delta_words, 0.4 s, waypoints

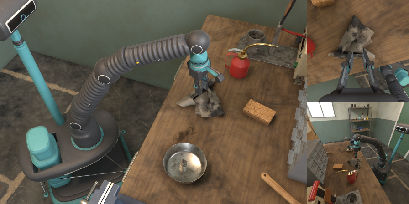R 140 884 759, 12 99 0, -71 9 -70, 25. Camera 1804, -4 78 62, 100 5 0

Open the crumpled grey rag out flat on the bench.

R left 22 down 19 near 55 tipaway 1 cw 13 tipleft 7
